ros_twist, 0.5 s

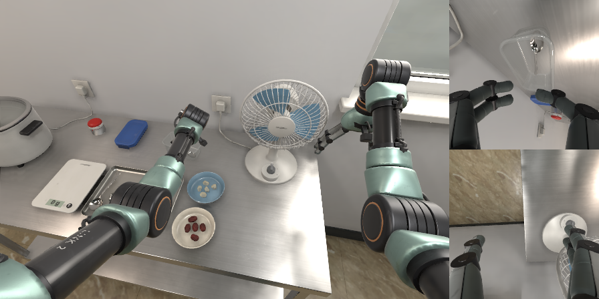R 657 -237 232, 0 0 -100, 0 100 0, 126, tips 0 -75 146, 12 74 147, -12 74 147. L 761 299 107, 49 39 -78, -81 55 -23, 31, tips 0 25 129, 12 -24 131, -12 -23 131. Camera 135 16 718, 68 13 -72, 19 -98 0

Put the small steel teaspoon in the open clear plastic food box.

right_twist: {linear: {x: 0.000, y: 0.000, z: 0.000}, angular: {x: 0.00, y: 0.00, z: 0.00}}
right_gripper: {position: 0.126}
right_thumb: {thumb_x: 0.000, thumb_y: 0.000, thumb_z: 0.000}
right_index: {index_x: 0.000, index_y: 0.000, index_z: 0.000}
right_middle: {middle_x: 0.000, middle_y: 0.000, middle_z: 0.000}
left_twist: {linear: {x: -0.055, y: -0.044, z: 0.161}, angular: {x: 0.00, y: 0.00, z: 0.00}}
left_gripper: {position: 0.052}
left_thumb: {thumb_x: 0.000, thumb_y: 0.015, thumb_z: 0.009}
left_index: {index_x: 0.000, index_y: -0.022, index_z: 0.016}
left_middle: {middle_x: 0.000, middle_y: -0.022, middle_z: 0.016}
